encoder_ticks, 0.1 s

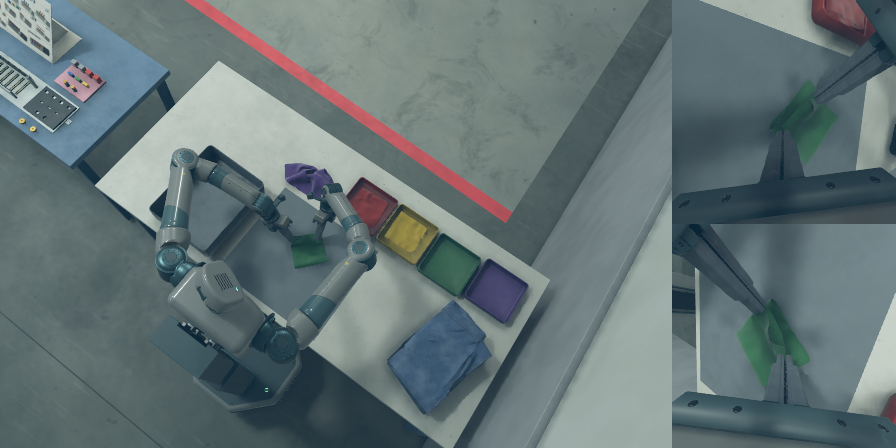R joints 87 8 -111 69 117 -89 -37, 561 -38 837, -49 -9 -87, 87 3 -49, 2. L joints 79 42 -102 122 74 -48 93, 485 50 838, 3 -50 -87, 18 -85 50, 2. Torso joints 702. Base. Camera -36 -429 2976, 30 16 -94, 58 -81 5
3039,2143,783,2831,3384,1034,1625,2,2945,2520,883,3438,2888,1500,3108,2,702,0,0,2048

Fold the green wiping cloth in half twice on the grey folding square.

3036,2141,782,2825,3380,1034,1621,0,2946,2520,875,3433,2889,1506,3104,3,702,0,0,2048
